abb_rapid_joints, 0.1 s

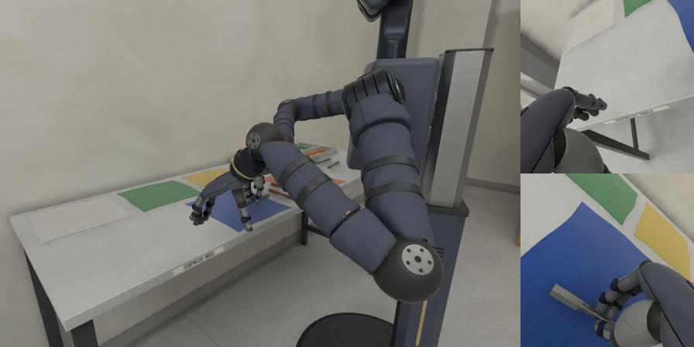R joints 80 2 -107 108 -134 101 -51, 421 51 848, 0 0 -100, 94 -33 0, 4, tips 14 36 124, 23 55 125, 6 55 125, -10 43 55, -22 42 51. L joints -25 43 31 144 47 -86 19, 350 358 916, 0 0 -100, -100 0 0, 96, tips 15 12 123, 21 -106 124, 4 -106 125, -13 -107 122, -28 -104 102. Torso joints 680. Base. Camera 31 875 1211, 39 -87 -29, -91 -41 0
T_ROB_R: MoveAbsJ [80.2,2.4,-106.8,107.7,-133.8,100.5,-51.4], vmax, fine, tool0;
T_ROB_R: g_MoveTo 3.8;
T_ROB_R: Set_thumb [14.1,36.4,124.3];
T_ROB_R: Set_index [22.9,55.1,125.3];
T_ROB_R: Set_middle [6.1,55.2,125.1];
T_ROB_R: Set_ring [-9.8,42.7,55.5];
T_ROB_R: Set_little [-21.9,42.0,50.9];
T_ROB_L: MoveAbsJ [-24.7,42.9,31.4,143.6,47.4,-86.1,18.7], vmax, fine, tool0;
T_ROB_L: g_MoveTo 96.0;
T_ROB_L: Set_thumb [15.0,12.0,123.1];
T_ROB_L: Set_index [21.1,-105.7,124.2];
T_ROB_L: Set_middle [4.0,-106.2,125.3];
T_ROB_L: Set_ring [-12.6,-106.9,121.5];
T_ROB_L: Set_little [-28.2,-104.4,102.2];
Set_torso [680.0];
Set_base [0.0,0.0,0.0];

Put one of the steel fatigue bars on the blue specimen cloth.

T_ROB_R: MoveAbsJ [79.3,1.1,-107.4,106.5,-134.4,100.2,-50.9], vmax, fine, tool0;
T_ROB_R: g_MoveTo 0.0;
T_ROB_R: Set_thumb [14.8,53.5,118.3];
T_ROB_R: Set_index [21.4,46.5,121.3];
T_ROB_R: Set_middle [5.3,46.6,121.1];
T_ROB_R: Set_ring [-10.0,42.5,55.6];
T_ROB_R: Set_little [-21.4,41.6,51.2];
T_ROB_L: MoveAbsJ [-24.8,42.9,31.5,143.5,47.4,-86.1,18.7], vmax, fine, tool0;
